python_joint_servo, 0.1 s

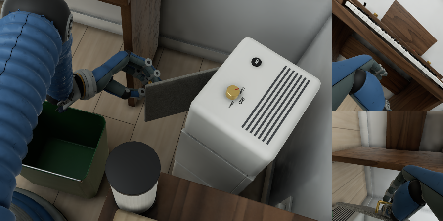R joints 85 -11 9 79 56 71 -82, 692 -325 374, 11 -86 -50, 99 12 0, 4, tips 28 59 197, 36 93 201, 7 85 199, -22 82 194. L joints 105 22 2 122 -44 80 61, 600 180 613, 36 -87 -33, -92 -39 5, 154, tips 26 17 196, 37 -167 198, 7 -168 200, -22 -169 194. Torso joints 21. Camera 131 -488 1441, 42 7 -90, 29 -96 6
right.servo_j([1.480, -0.193, 0.150, 1.374, 0.970, 1.240, -1.426])
right.gripper.move(0.004)
right.move_thumb(0.028, 0.059, 0.197)
right.move_index(0.036, 0.093, 0.201)
right.move_middle(0.007, 0.085, 0.199)
right.move_ring(-0.022, 0.082, 0.194)
left.servo_j([1.839, 0.385, 0.034, 2.133, -0.770, 1.397, 1.071])
left.gripper.move(0.154)
left.move_thumb(0.026, 0.017, 0.196)
left.move_index(0.037, -0.167, 0.198)
left.move_middle(0.007, -0.168, 0.200)
left.move_ring(-0.022, -0.169, 0.194)
torso.move(0.021)

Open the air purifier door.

right.servo_j([1.482, -0.196, 0.153, 1.369, 0.974, 1.238, -1.432])
right.gripper.move(0.017)
right.move_thumb(0.028, 0.050, 0.197)
right.move_index(0.036, 0.102, 0.201)
right.move_middle(0.007, 0.097, 0.199)
right.move_ring(-0.022, 0.093, 0.194)
left.move_index(0.037, -0.167, 0.199)
